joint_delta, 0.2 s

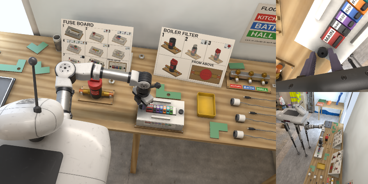R joints -17 97 94 106 84 85 134, 632 -288 954, 0 0 -100, -68 -73 0, 31. Torso joints 688. Base. Camera -155 -299 2237, 56 3 -83, 12 -99 5

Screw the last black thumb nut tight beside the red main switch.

R500515504500486492192500 B500500500
